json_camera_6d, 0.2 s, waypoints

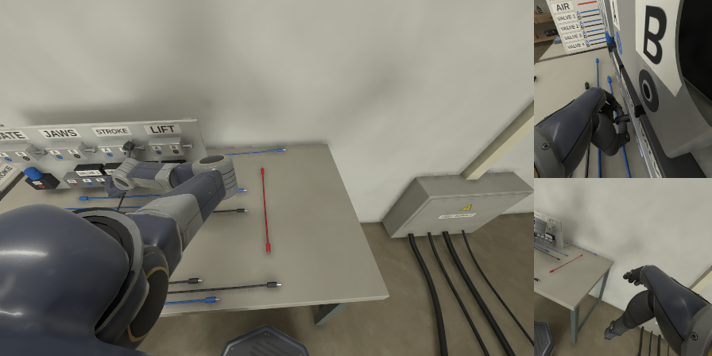R 582 140 200, -40 45 80, -12 -89 45, 96, tips 15 -12 123, 21 106 124, 4 106 125, -13 107 122, -28 104 102. L -520 30 799, -6 23 97, 99 -10 8, 1, tips 16 -35 106, 18 -58 108, 6 -45 63, -10 -43 56, -22 -42 51. Base. Head 25 48. Camera 1514, 0 -67 -74
{"right": {"position": [0.582, 0.140, 0.200], "rotation": [-0.909, -0.085, -0.407, -0.117, -0.887, 0.446], "gripper": 0.096, "thumb": [0.015, -0.012, 0.123], "index": [0.021, 0.106, 0.124], "middle": [0.004, 0.106, 0.125], "ring": [-0.013, 0.107, 0.122], "little": [-0.028, 0.104, 0.102]}, "left": {"position": [-0.520, 0.030, 0.799], "rotation": [-0.116, -0.969, 0.219, 0.992, -0.100, 0.083], "gripper": 0.001, "thumb": [0.016, -0.035, 0.106], "index": [0.018, -0.058, 0.108], "middle": [0.006, -0.045, 0.063], "ring": [-0.010, -0.043, 0.056], "little": [-0.022, -0.042, 0.051]}, "base": [0.000, 0.000, 0.000], "head": [0.437, 0.837]}

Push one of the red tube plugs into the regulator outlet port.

{"right": {"position": [0.582, 0.140, 0.200], "rotation": [-0.909, -0.085, -0.407, -0.117, -0.887, 0.446], "gripper": 0.096, "thumb": [0.015, -0.012, 0.123], "index": [0.021, 0.106, 0.124], "middle": [0.004, 0.106, 0.125], "ring": [-0.013, 0.107, 0.122], "little": [-0.028, 0.104, 0.102]}, "left": {"position": [-0.520, 0.029, 0.798], "rotation": [-0.115, -0.969, 0.219, 0.992, -0.099, 0.083], "gripper": 0.002, "thumb": [0.018, -0.030, 0.107], "index": [0.017, -0.064, 0.108], "middle": [0.006, -0.043, 0.074], "ring": [-0.010, -0.041, 0.062], "little": [-0.022, -0.041, 0.056]}, "base": [0.000, 0.000, 0.000], "head": [0.436, 0.837]}
